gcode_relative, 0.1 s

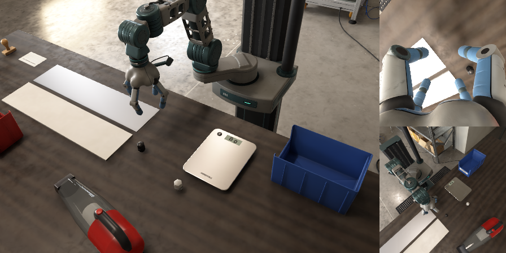R 548 -114 123, -1 0 -100, 99 17 -1, 88, tips 0 -52 158, 56 0 158, 0 56 158, -56 0 158. Camera 1167 551 883, -55 -44 -71, -57 82 -6

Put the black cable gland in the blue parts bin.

G91 G1 X19.1 Y7.7 Z-5.4 A0.0 B0.0 C-9.1 S69.5
M100 (index) -3.2 0.0 0.0
M100 (middle) 0.0 -3.2 0.0
M100 (ring) 3.2 0.0 0.0
